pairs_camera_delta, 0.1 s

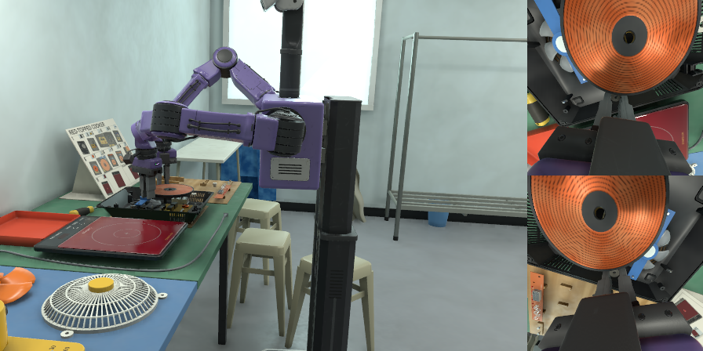R -364 27 1742, -1 98 22, -91 8 -42, 16. L -379 62 1580, -1 98 22, 81 14 -57, 16. Base. Camera 510, 4 -97 -22

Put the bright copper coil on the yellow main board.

R: position x=+1 y=+0 z=+1 rotation rx=-0.1 ry=-0.5 rz=-0.3 grip=-16 | L: position x=+0 y=+0 z=+2 rotation rx=+0.0 ry=+0.4 rz=+0.0 grip=-16 | base forward=+0 left=+0 turn_left=+0.0
